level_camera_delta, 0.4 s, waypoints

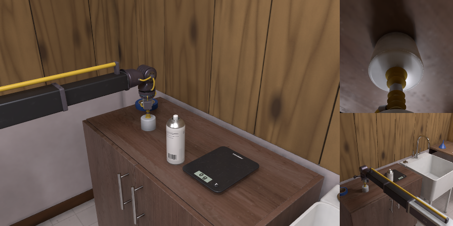R -97 550 1113, 0 100 0, 99 0 10, 0. Camera 1461, 0 43 90, 100 1 0

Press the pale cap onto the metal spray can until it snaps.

R501474499
